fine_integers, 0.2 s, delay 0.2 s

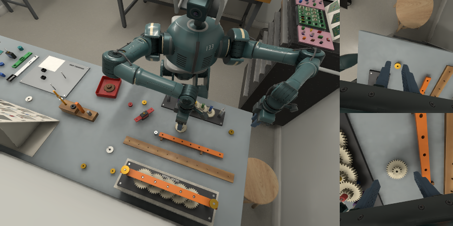R 420 -53 73, -1 0 -100, 95 -31 -1, 77. L 442 263 133, 0 0 -100, 95 -31 0, 26. Base. Camera 795 -144 785, -50 4 -86, -2 100 5
42038,-5296,7343,-25423,-18379,50,7710,44167,26261,13338,-25425,-18451,4,2569,0,0,0

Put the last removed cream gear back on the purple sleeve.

42145,-5318,6225,-25434,-18411,-24,7710,44138,26268,13364,-25420,-18450,19,2569,-2,-3,0
